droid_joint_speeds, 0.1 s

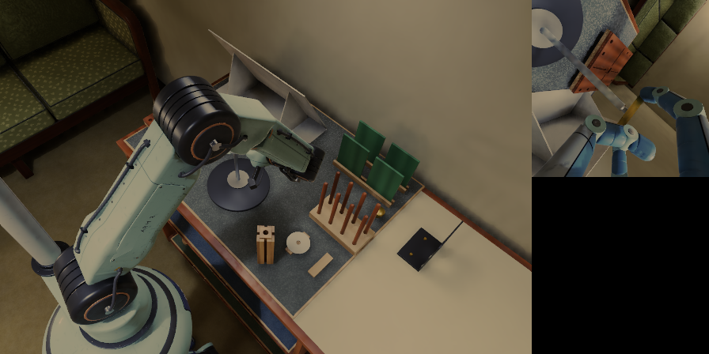R joints 10 33 109 64 74 -152, 455 137 1058, -5 88 -47, -13 47 88, 52, tips 0 28 103, 33 16 148, -33 17 148. Torso joints 322. Base. Camera 52 -391 1876, 39 40 -83, 72 -69 0

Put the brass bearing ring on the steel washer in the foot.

[0.00, 0.15, -0.01, 0.04, -0.06, -0.13, 0.74, 0.000, 0.000, 0.000, 0.000, 0.000, 0.000, 0.000, 0.000, 0.000, 0.000, 0.000, 0.000, 0.00]
